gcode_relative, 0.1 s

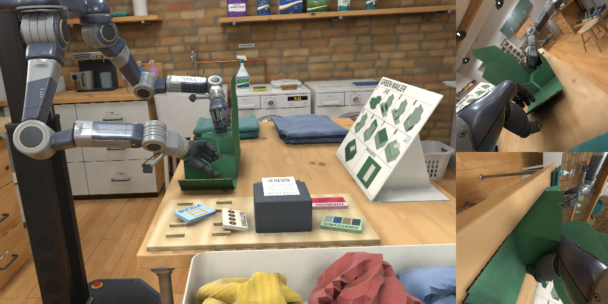R 514 -172 883, 76 -3 -65, 2 100 -1, 0, tips 13 38 124, 20 49 125, 4 50 124, -13 49 121, -28 49 109. L 502 207 925, 16 -34 -93, -3 94 -35, 40, tips 15 -19 124, 21 -74 125, 4 -74 125, -12 -75 121, -27 -77 109. Base. Camera 627 -1327 1283, -6 96 -28, 100 5 -5

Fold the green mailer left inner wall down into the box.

T2 G91 G1 X-0.8 Y-6.7 Z-7.0 A0.0 B0.0 C0.0 S39.6
